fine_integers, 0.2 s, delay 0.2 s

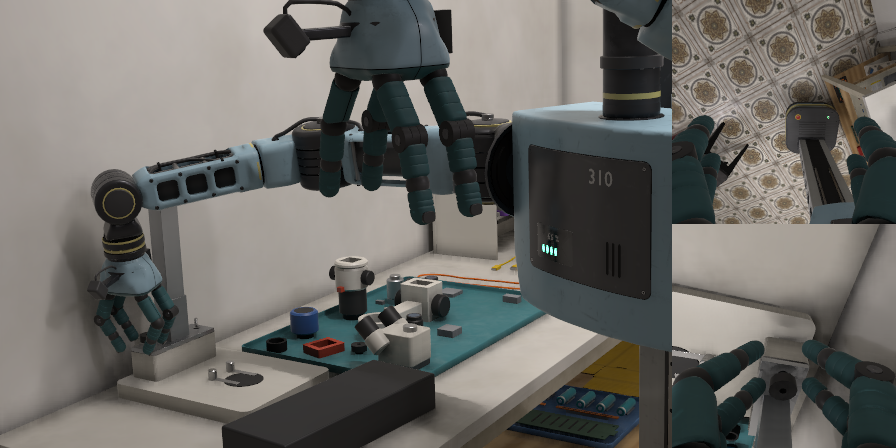R 441 -604 87, -10 -10 -99, 64 -77 1, 30, tips 18 -24 131, 19 23 131, -19 24 131, -19 -25 131. L 495 237 430, 0 0 -100, 0 -100 0, 112, tips 19 66 131, 19 -66 131, -19 -66 131, -19 66 131. Base. Camera 887 901 567, -45 -87 -20, -88 47 -5
44104,-60439,8664,28928,10492,-1984,3035,1847,-2371,13074,1857,2284,13108,-1857,2411,13069,-1857,-2452,13082,49473,23676,42968,-31408,5,54,11170,1856,6610,13104,1857,-6612,13102,-1857,-6611,13103,-1857,6613,13101,0,0,0

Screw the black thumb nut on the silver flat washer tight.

43093,-59789,8685,24173,18554,-1646,3166,1848,-2422,13064,1857,2360,13121,-1857,2443,13077,-1857,-2369,13093,49427,23672,42991,-31411,2,45,11170,1856,6610,13104,1857,-6612,13102,-1857,-6611,13103,-1857,6613,13101,-1,-4,1
